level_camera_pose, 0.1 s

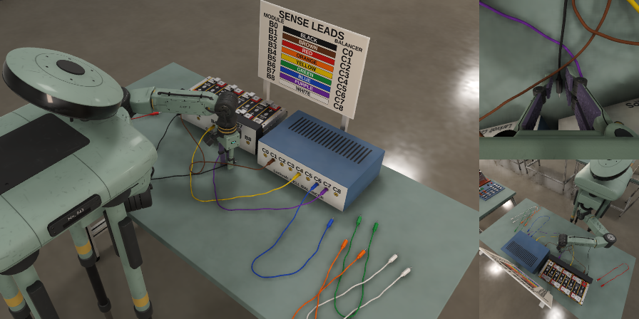R -39 1120 1244, 0 100 0, -50 0 87, 22. Base. Camera 1138, 0 67 75, 100 0 0
R490780561500600500450500587022 B500500500

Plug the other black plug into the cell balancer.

R490780561500600500450500587000
